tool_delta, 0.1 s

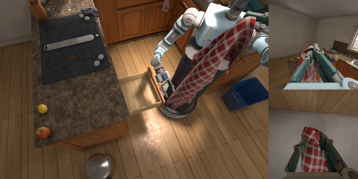R 235 893 410, 39 42 -82, 90 0 43, 40. L 323 290 358, -95 0 32, 31 -14 94, 2. Camera 1970, 0 90 44, 100 0 0

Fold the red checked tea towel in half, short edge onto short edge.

R500500500500500500500 L500500500500500500498
